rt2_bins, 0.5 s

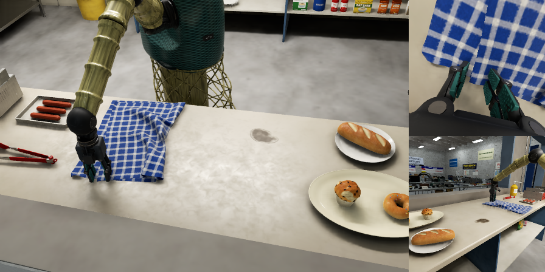R 726 -754 21, 0 -1 -100, 50 87 -1, 43. Camera 1691 -840 940, -67 35 -66, 51 86 -6

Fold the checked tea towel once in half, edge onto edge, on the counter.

0 130 131 130 128 128 128 207
